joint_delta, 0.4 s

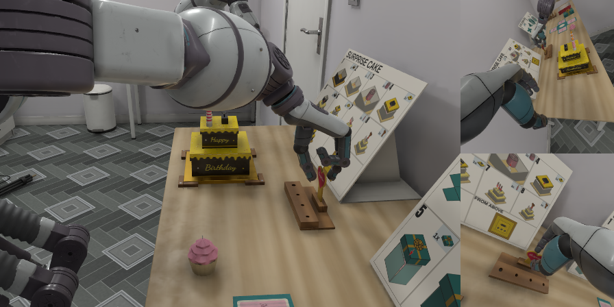R joints -26 122 56 114 57 -60 78, 787 -295 865, 6 -1 -100, 98 -18 7, 9, tips 22 37 153, 24 79 155, 9 54 93. L joints 99 49 -31 104 94 -95 -21, 716 240 1004, 0 0 -100, -37 93 0, 68, tips 22 -14 153, 30 -102 155, 6 -102 154. Torso joints 272. Base. Camera 487 -1012 1239, 14 91 -40, 99 -15 0

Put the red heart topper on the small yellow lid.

R500500500500500500500491t500506500i501491500m500500500 L500500500500500500500501t500500500i500500500m500500500 B500500500
